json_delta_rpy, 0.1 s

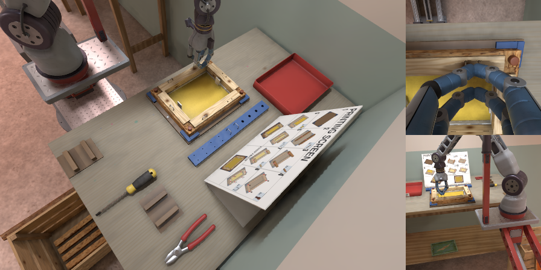R 607 412 911, 0 0 -100, 0 100 0, 0, tips 18 -3 146, 18 6 147, -18 6 146, -18 -3 146. Base. Camera 1036 -15 1505, -27 35 -90, 65 75 10

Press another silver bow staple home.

{"arm": {"position": {"x": 0.0, "y": 0.2, "z": -1.2}}}
